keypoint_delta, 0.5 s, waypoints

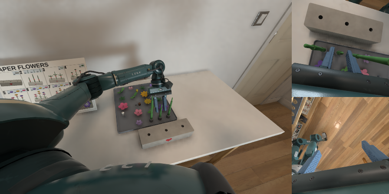R 575 206 -139, 0 100 0, 90 0 -44, 110. L 76 448 374, 13 87 -48, -97 0 -25, 32. Base. Head 26 44. Camera 1355, 0 70 72, 100 0 0

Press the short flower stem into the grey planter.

L502512493 B500500500 E500500
